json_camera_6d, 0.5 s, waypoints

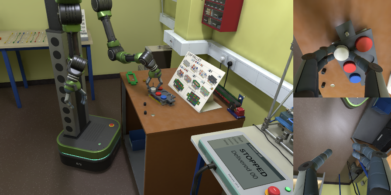R -394 38 1315, 12 88 47, 74 -39 55, 50, tips 0 -34 146, 12 33 146, -12 33 146. L 49 -67 1632, -7 86 50, 99 1 13, 31, tips 0 24 145, 12 -24 146, -12 -25 146. Base. Camera 826, 4 -86 -50
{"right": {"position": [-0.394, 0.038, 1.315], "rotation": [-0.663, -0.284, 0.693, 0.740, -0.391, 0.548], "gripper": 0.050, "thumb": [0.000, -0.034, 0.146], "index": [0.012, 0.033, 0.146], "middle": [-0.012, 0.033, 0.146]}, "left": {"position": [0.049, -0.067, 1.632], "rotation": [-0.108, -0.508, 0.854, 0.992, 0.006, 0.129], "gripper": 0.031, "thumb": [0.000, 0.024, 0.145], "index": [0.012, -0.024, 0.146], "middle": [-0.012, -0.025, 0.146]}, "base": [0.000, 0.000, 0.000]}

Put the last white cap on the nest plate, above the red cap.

{"right": {"position": [-0.394, 0.038, 1.315], "rotation": [-0.663, -0.283, 0.693, 0.740, -0.390, 0.548], "gripper": 0.050, "thumb": [0.000, -0.034, 0.146], "index": [0.012, 0.033, 0.146], "middle": [-0.012, 0.033, 0.146]}, "left": {"position": [0.051, -0.061, 1.635], "rotation": [-0.108, -0.499, 0.860, 0.992, 0.007, 0.128], "gripper": 0.016, "thumb": [0.000, 0.011, 0.141], "index": [0.012, -0.013, 0.143], "middle": [-0.012, -0.013, 0.143]}, "base": [0.000, 0.000, 0.000]}
